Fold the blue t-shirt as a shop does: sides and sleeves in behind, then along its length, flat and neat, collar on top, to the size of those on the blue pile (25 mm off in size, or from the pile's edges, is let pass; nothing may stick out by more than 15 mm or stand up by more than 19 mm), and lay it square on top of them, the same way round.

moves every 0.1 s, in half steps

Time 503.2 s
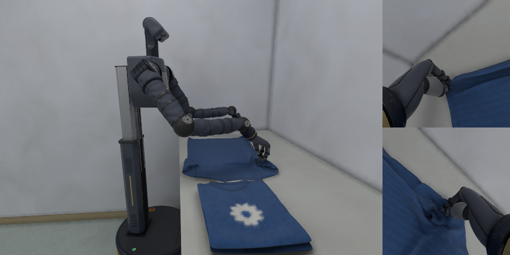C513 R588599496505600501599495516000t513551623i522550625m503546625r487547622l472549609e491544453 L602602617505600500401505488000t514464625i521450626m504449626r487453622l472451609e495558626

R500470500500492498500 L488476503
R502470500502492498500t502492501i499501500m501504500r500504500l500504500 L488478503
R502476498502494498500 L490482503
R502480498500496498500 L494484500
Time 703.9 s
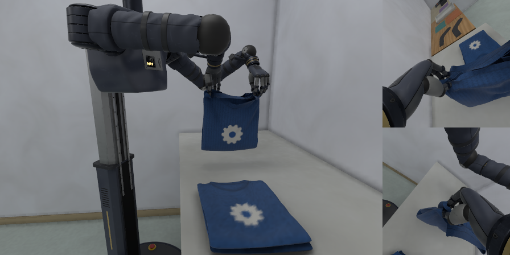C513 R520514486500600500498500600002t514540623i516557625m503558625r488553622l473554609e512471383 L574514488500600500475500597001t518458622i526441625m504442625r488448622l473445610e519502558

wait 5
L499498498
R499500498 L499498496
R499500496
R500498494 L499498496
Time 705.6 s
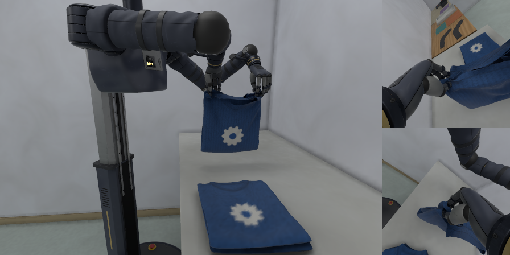C513 R519514477500600499498501600002t514540623i516557625m503558625r488553622l473554609e510472375 L574514479500600499475501597001t518458622i526441625m504442625r488448622l473445610e522504553

R498500449 L498498449497500499500
R497500443496500500500 L497500443
R496500435 L496500435497500499500
R496500429e474492437 L494500429496500500500
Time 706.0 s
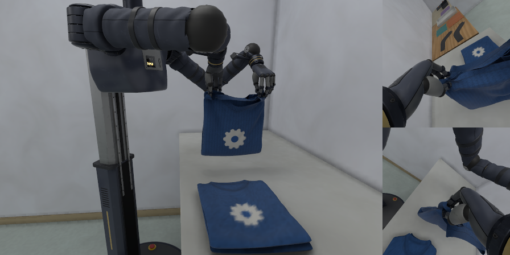C513 R519514467500600497498503600002t514540623i516557625m503558625r488553622l473554609e506472365 L573514469501600497475503597001t518458622i526441625m504442625r488448622l473445610e527507545

R496500422496500501500m501490496e469496437 L494500423496500500500
R496500418e464496435 L496500418496500500500
R495502414496500500500e459498432 L497500413495500498500
R495502410496500500500i503480492e453500433 L497502409495500498500
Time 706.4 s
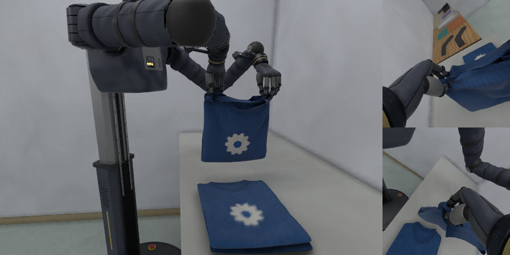C513 R518515447500600495498505600002t514540623i516557625m503558625r488553622l473554609e498471350 L572515450501600494475506597001t518458622i526441625m504442625r488448622l473445610e533511533

R497500405496500500500e447498435 L496500405495500498500
R497502403496500500500 L494502402495500498500
R496504401494500502500t506532483m502489496 L495504399495500498500
R498504400494500502500 L497502398
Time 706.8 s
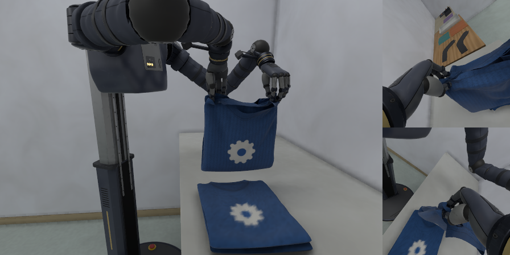C513 R517515426500600492498508600002t514540623i516557625m504557625r488553622l473554609e485472336 L572515428502600490475510596001t518458622i526441625m504442625r488448622l473445610e537512516

R497504398i504480492 L498504400495500498500
R497506398496500500500t505533482m500489495r500498500l500499500 L498504400
R498506400494500500500i502480491e435490459 L496506401495500498500
R497508403494500500500i501479491 L497506403495500498500
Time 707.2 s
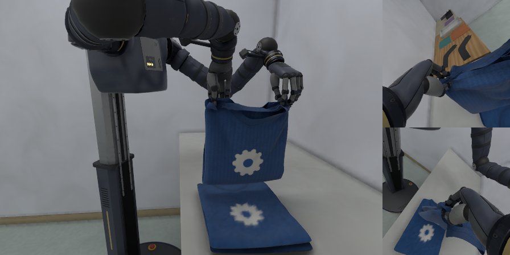C513 R517516407500599489498511599002t516540623i520557625m504557625r487553622l473553609e470472325 L571516409503599488476512596001t518458622i526441625m504442625r488448622l473445610e539511499

R498508406494500500500t504534482r500498499 L496508407495498498500i494520492e503486435
R500508410 L497508409495498498500e506476444
R498508413496500500500 L499510415495500498500
R498510417496500500500m501488495l500499500 L501510418i500522491l500501500
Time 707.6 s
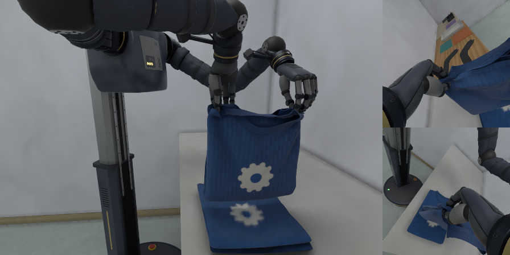C513 R516519384500599486498514599001t514541623i516557625m503557625r487551622l473553609e457471319 L570519386504599485476515596001t516457622i519440626m504442625r488448622l473445610e540507485

R498510423496500500500 L498510423496500500500
R499508430496500501500 L499508430495500498500t503470483
R501508435496500501500i503478491r500498500 L500508438i490518492m501511495r500501500
R501506442496500500500t506534482 L499506442497500499500t502470483i489516493e497476458
